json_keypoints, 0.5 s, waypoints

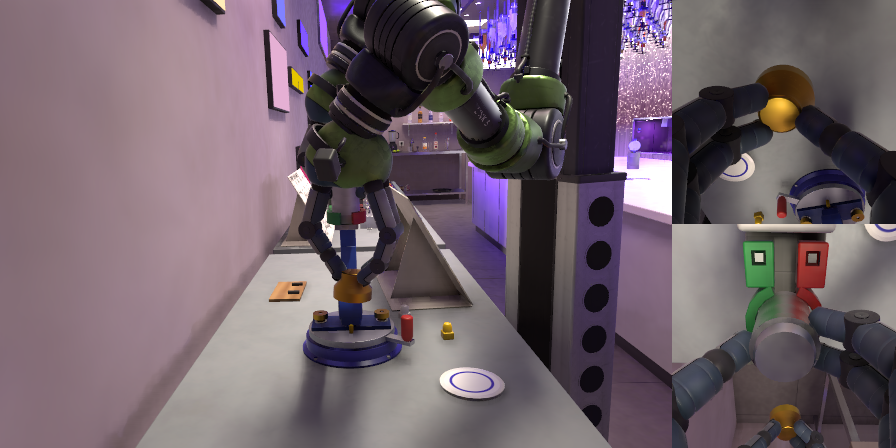R 477 318 342, -2 -3 -100, -99 16 1, 28, tips 0 -23 145, 12 22 145, -12 21 145. L 514 472 275, -1 -1 -100, 81 -59 0, 13, tips 0 15 145, 12 -17 146, -12 -13 146. Base. Camera 654 963 415, -24 -95 -18, -97 25 -4
{"right": {"points": [478.8, 321.4, 462.0, 500.1, 314.3, 341.8, 453.1, 322.1, 342.4], "thumb": [0.0, -23.4, 144.7], "index": [11.5, 22.0, 145.4], "middle": [-11.5, 20.6, 145.4]}, "left": {"points": [514.4, 472.9, 395.2, 527.3, 462.1, 275.2, 500.2, 481.8, 275.2], "thumb": [0.0, 15.2, 144.7], "index": [11.5, -17.2, 146.1], "middle": [-11.5, -13.4, 145.7]}, "base": [0.0, 0.0, 0.000]}

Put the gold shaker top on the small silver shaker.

{"right": {"points": [478.7, 320.4, 464.2, 492.3, 314.4, 344.0, 460.0, 319.7, 344.5], "thumb": [0.0, 1.5, 135.2], "index": [11.5, -2.5, 134.9], "middle": [-11.5, 1.0, 137.7]}, "left": {"points": [514.2, 472.7, 395.7, 521.6, 465.9, 275.7, 505.5, 477.6, 275.7], "thumb": [0.0, -7.5, 134.2], "index": [11.5, 9.5, 132.3], "middle": [-11.5, 6.1, 136.5]}, "base": [0.1, -0.1, 0.000]}
